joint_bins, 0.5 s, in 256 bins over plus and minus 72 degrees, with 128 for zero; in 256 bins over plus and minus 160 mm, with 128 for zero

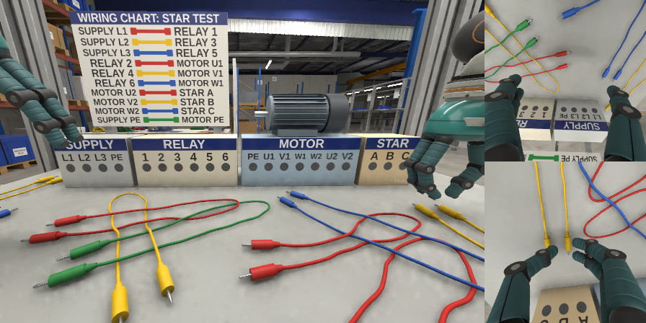R joints 74 80 -55 101 90 -88 -46, 485 -353 57, 1 0 -100, 10 99 0, 21, tips 0 -20 146, 12 18 146, -12 18 146. L joints 77 91 -44 123 95 -90 -36, 431 307 159, 20 0 -98, -1 100 -1, 126, tips 0 75 145, 12 -74 147, -12 -74 147. Torso joints 452. Base. Head 0 15. Camera 202 -2 183, 97 0 -26, 0 -100 0

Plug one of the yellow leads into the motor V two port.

128 127 128 126 128 128 126 43 128 128 128 128 128 128 128 128 128 129 126 127 127 127 127 128 255 128 128 128 128 128 128 128 128 128 128 133 126 129 128 128
